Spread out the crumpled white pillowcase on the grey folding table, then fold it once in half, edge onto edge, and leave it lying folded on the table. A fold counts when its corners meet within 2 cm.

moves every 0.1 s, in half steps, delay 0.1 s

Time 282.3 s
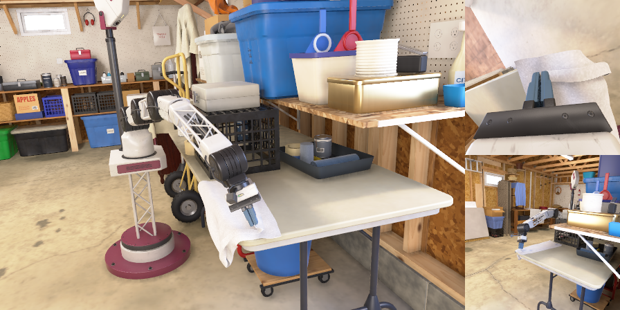C515 R508626499534590472406535499002e422552650

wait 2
R507490496501504496500
R514480491501508489500
R520474490500510485500
R522474489501512483500
R522476489501514483500
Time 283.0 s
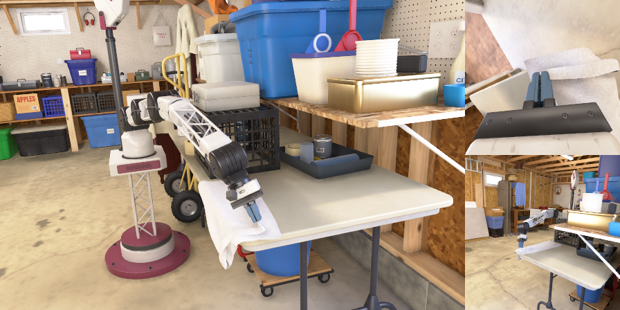C515 R512621498540587471410543504002e422553650

R522482489501514483500
R522488491502512485500
R518496492502512485500
R517500493502510485500
R517502493503510484500
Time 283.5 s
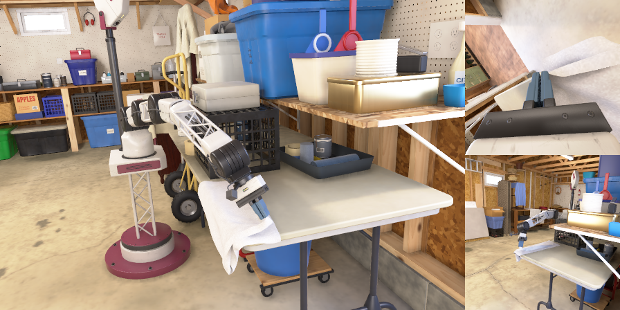C515 R518618495549580466419556516002e422556650

R517508493503510484500
R517510495502510485500
R515512495502510485500
R513514496504510486500
R512520498503506491500
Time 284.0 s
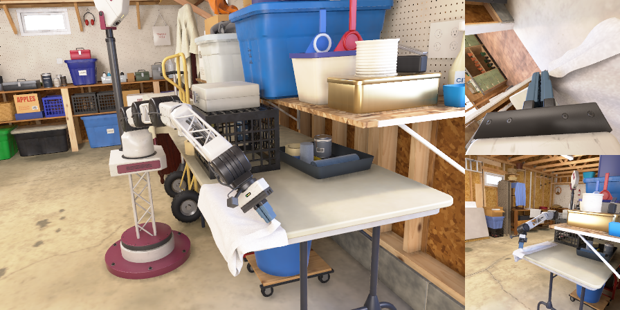C515 R522620493556574464429566525002e423560649

R511528501501502496500
R509532501499502498500
R505530503
R503518503
hold
